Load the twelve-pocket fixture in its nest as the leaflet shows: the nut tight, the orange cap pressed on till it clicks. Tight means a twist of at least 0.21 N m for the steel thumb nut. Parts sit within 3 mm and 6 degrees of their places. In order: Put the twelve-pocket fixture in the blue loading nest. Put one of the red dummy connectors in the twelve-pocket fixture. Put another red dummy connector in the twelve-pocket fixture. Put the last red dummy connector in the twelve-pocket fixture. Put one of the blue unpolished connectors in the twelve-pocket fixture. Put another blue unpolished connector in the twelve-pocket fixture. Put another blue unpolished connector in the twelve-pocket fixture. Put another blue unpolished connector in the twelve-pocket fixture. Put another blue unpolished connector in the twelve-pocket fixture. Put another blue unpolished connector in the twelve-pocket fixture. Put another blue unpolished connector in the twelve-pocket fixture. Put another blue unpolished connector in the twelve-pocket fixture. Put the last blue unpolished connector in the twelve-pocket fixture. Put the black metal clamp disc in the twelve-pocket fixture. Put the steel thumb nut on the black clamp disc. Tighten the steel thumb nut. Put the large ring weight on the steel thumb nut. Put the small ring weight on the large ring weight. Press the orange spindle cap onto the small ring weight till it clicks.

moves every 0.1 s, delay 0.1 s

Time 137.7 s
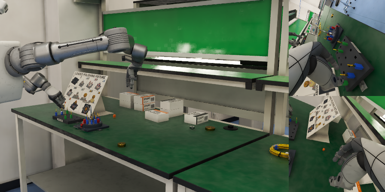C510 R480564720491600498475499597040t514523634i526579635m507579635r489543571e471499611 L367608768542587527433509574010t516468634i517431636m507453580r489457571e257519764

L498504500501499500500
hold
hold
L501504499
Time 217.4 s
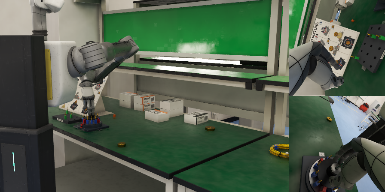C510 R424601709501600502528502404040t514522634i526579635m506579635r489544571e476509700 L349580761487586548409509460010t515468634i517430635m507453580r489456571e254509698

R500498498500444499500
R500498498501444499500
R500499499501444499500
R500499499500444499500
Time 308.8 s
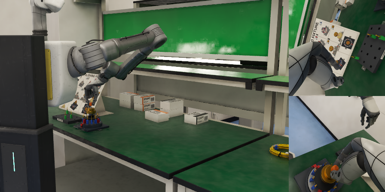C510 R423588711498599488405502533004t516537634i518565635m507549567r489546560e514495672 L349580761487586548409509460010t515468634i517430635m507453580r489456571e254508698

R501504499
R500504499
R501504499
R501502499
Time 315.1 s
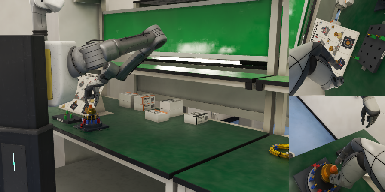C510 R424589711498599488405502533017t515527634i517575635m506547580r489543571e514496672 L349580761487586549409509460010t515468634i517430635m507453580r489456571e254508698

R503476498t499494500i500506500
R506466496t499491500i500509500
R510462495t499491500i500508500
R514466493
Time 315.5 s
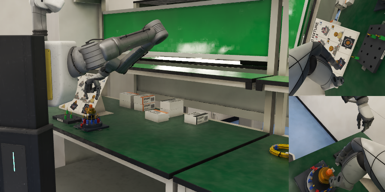C510 R425577710498599489405502533028t514520634i517582635m506547580r489543571e516490668 L349580761487586548409509460010t515468634i517430635m507453580r489456571e254508698

R514472493
R512478495
R507488496
R503495498
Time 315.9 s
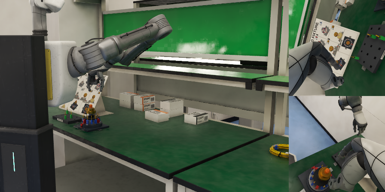C510 R430566708498599489406501533034t513516634i517585635m506547580r489543571e520484659 L349580760487586549409509460010t515468634i517430635m507453580r489456571e254508698

hold
hold
hold
hold
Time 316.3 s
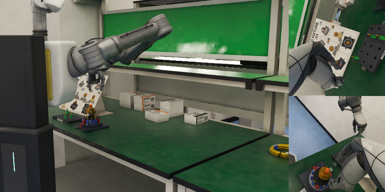C510 R431566708498599488405502533034t513516634i517585635m506547580r489543571e520484658 L349580761487586548409509460010t515468634i517430635m507453580r489456571e254508698

hold
hold
hold
hold
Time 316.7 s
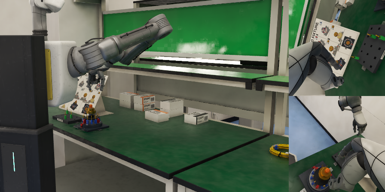C510 R431566708498599488405502533034t513516634i517585635m506547580r489543571e520484659 L349580760487586549409509460010t515468634i517430635m507453580r489456571e254508698

hold
hold
hold
hold
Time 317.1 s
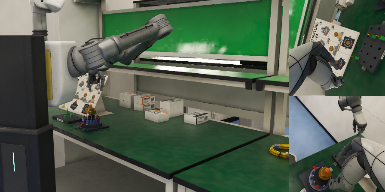C510 R431566708498599488405502533034t513516634i517585635m506547580r489543571e520484659 L349580760487586549409509460010t515468634i517430635m507453580r489456571e254508698

done
